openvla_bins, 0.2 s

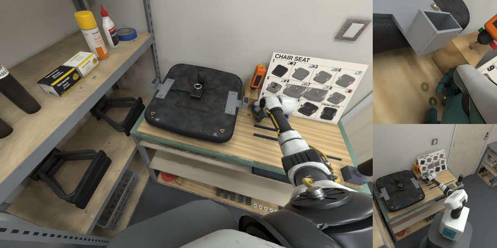R 382 -40 885, 0 61 79, -16 -78 60, 16, tips 17 25 107, 17 68 108, 6 44 74, -10 40 66, -21 39 60. Base. Head -20 50. Camera 677, 0 -63 -78

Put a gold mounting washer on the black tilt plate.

128 128 129 128 128 128 42 128 128 128 128 128 128 128 128 128 128 128 128 128 128 128 128 128 128 128 128
